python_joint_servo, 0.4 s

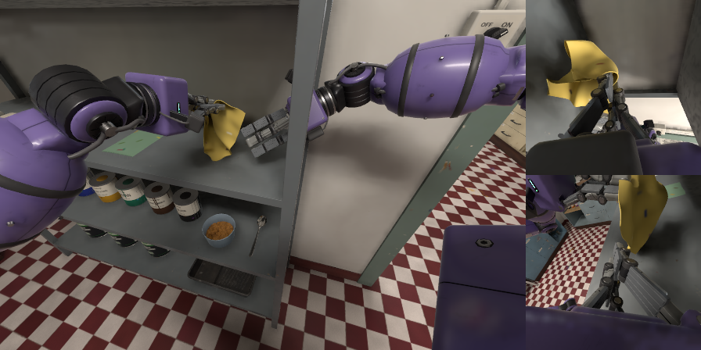R joints 87 111 -59 111 -16 43 -43, 588 -223 1002, 34 81 -48, 67 -56 -48, 0. L joints 96 43 -35 113 -134 57 -60, 675 -152 1075, 60 -74 -29, 18 -23 96, 0. Torso joints 294. Camera 214 -42 1231, 68 -38 -62, -48 -87 0
right.servo_j([1.527, 1.944, -1.023, 1.933, -0.277, 0.745, -0.749])
right.gripper.move(0.000)
left.servo_j([1.672, 0.752, -0.615, 1.972, -2.347, 0.992, -1.044])
left.gripper.move(0.000)
torso.move(0.294)

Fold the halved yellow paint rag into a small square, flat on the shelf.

right.servo_j([1.522, 1.954, -1.025, 1.964, -0.271, 0.713, -0.842])
left.servo_j([1.680, 0.710, -0.648, 1.919, -2.373, 0.979, -1.055])
left.gripper.move(0.001)
